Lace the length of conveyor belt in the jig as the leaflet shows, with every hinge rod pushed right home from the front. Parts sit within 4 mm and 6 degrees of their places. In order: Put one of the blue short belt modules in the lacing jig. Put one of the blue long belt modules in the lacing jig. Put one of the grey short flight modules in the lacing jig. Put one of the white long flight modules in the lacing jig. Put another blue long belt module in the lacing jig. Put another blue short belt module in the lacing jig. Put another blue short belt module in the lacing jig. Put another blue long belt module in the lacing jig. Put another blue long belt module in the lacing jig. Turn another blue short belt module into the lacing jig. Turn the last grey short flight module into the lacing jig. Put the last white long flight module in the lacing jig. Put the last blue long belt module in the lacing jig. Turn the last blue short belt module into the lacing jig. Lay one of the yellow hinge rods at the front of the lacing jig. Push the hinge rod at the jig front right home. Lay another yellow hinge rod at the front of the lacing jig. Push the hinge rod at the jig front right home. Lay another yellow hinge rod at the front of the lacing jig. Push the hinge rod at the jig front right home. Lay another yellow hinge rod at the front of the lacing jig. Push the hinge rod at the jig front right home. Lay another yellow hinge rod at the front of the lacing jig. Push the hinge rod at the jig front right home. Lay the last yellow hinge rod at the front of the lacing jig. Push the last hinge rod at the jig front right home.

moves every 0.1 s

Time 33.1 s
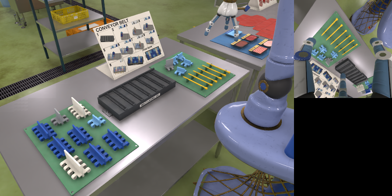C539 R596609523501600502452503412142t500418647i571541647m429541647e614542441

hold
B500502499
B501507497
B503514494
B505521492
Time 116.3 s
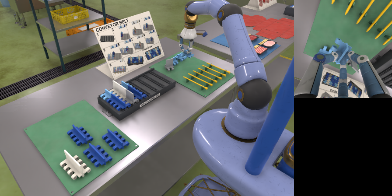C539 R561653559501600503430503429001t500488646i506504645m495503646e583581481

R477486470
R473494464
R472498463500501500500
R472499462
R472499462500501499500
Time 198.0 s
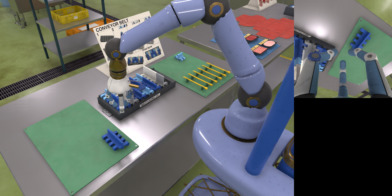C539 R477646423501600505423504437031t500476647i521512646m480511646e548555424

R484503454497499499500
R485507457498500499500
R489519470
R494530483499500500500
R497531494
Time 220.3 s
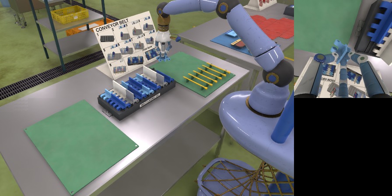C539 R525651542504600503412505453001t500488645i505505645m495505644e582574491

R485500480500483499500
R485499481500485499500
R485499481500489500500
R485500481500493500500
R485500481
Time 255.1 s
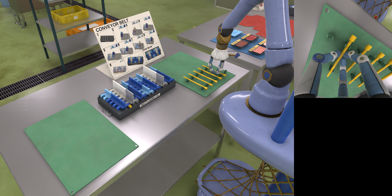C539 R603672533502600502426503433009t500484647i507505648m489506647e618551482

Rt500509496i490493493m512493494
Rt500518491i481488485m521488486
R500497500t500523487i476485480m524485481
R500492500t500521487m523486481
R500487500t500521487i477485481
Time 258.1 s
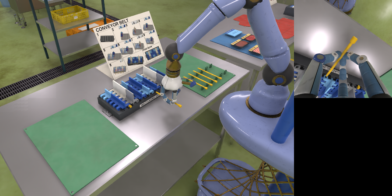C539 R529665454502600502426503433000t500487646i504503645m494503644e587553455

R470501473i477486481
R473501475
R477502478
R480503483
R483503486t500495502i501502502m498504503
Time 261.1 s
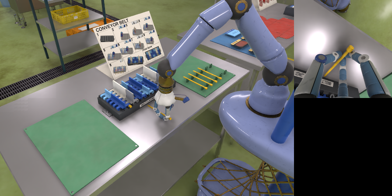C539 R523676443502600502426503433006t500489647i510506647m490505647e575561451

Rt500498500i502501500m498501500
hold
Rm499501500
hold
Rt500499500i502501500m498501500
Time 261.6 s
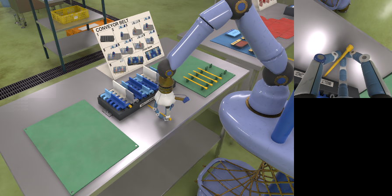C539 R523676443502600502426503433010t500487647i511507647m489506647e575561451

hold
Rt500497500i503502500m497502500
Ri502501500
hold
hold
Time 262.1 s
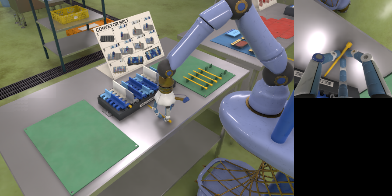C539 R523676443502600502426503433017t500484647i514508646m486508647e575561451

hold
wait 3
R500500501500501500500t500498500i502501500m499501500
R499500502
R498500503500502501500t500499500
R497500504500503501500
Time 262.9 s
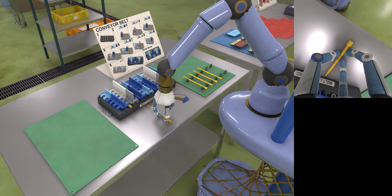C539 R522676444502600502424502435020t500482647i516509647m485509647e575561451

R496500504500503500500
R496500504500502500500
R497500505500502500500
R497500504
R497501503
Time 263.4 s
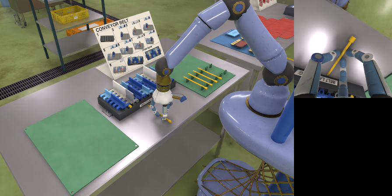C539 R521677446502600501422502437020t500482647i516509647m485509647e574562452

R498502502
R499502501
Rm499500500
R500500500
hold
hold
Rt500499500
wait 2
Rt500501500i499500500m501499500
Rt500505500i496498500m504498500
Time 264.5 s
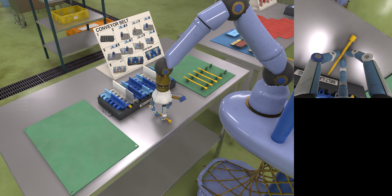C539 R520677446502600501422502437019t500483646i515509647m485509646e574562452

hold
Rt500505500i496497500m504498500
Rt500505500i496497500m504497500
Rt500503500i496497500m504497500
Rt500499500i495497500m505497500
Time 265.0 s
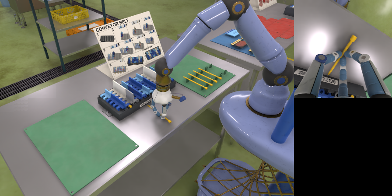C539 R520677446502600501422502437008t500488647i511506647m490506647e574562452

Ri495497499m505497499
Ri494496499m506496499
Rt500504498i497498498m503498498
R500500500t500507497i494496496m506496496
R500499501t500508497i493496495m507496495
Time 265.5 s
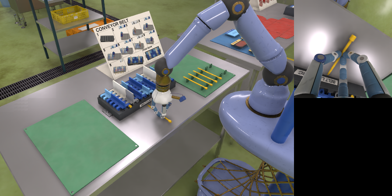C539 R520677446502600501422502437003t500487647i507504646m494504646e574562452

R500498500
R500497500
R500497500
R500497500
hold
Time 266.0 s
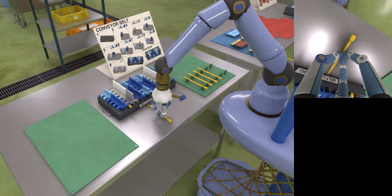C539 R520675446502600501422502437000t500490646i506504646m494504646e575562452

R500499500
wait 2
R501501500
R501502500
hold
R500501500
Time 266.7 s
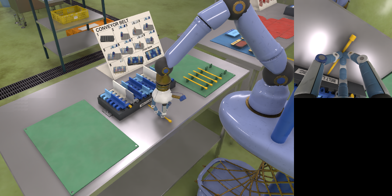C539 R520676446502600501422502437000t500490646i506504646m494504646e574562452

Rt500502499i497498498m503498498
Rt500499500i501501500m498501500
Rt500497501i504503501m495503501
Rt500497501i504502501
Rt500497501
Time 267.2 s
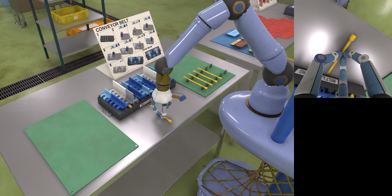C539 R520676446502600501422502437008t500488647i510506647m490506647e574562452

Rt500497500i503501500m497501500
Rt500493500i505503500m495503500
hold
Rt500497500
R500499500t500499500i503502500m498501500
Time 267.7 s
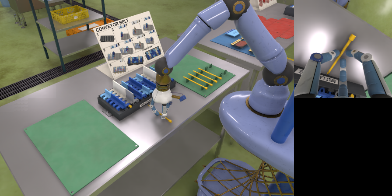C539 R520676446502600501422502437020t500481647i515509647m485509647e574562452

R500497500t500497500i504503500m496502500
R500495500t500498500i503501500m497501500
R500493500t500494500i506503500m493504500
R500493500t500493500i507504500m493504500
R500495500
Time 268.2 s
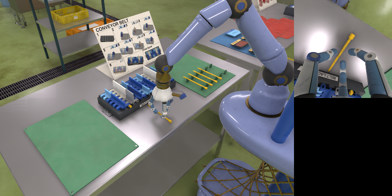C539 R520673446502600501422502437036t500474647i522513647m477513647e576561452

Ri503502500
hold
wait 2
Rt500492502i507504502m493504502
Rt500478505i522513505m478513505
Rt500462503i535520502m465520502
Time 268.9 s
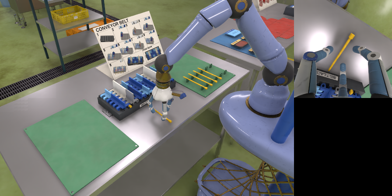C539 R520673446502600501422502437072t500456651i538522651m462522651e576560452

Rt500456498i535520498m465520498
Rt500471496i527515495m474515495
Rt500484496
Rt500494498
hold
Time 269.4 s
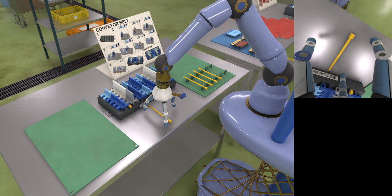C539 R520673446502600501422502437142t500418647i571540647m430540647e576560452

Rt500506500i498499500m502499500
Rt500506500i496498500m504498500
R501500501t500507500i494497500m506497500
Rt500509499i491495499m509495499
Rt500509499i491495499m509495499
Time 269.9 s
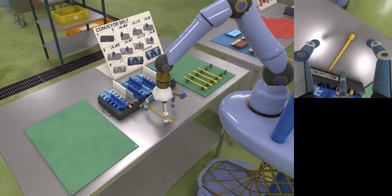C539 R520673446502600501422502437125t500429647i561535647m439535647e576560452

Rt500508500i496498500m503498500
Ri496498500m503498500
Rt500497501i495497501m505497501
Rt500496500i499499500m502499500
Rt500502500i499500500m501500500
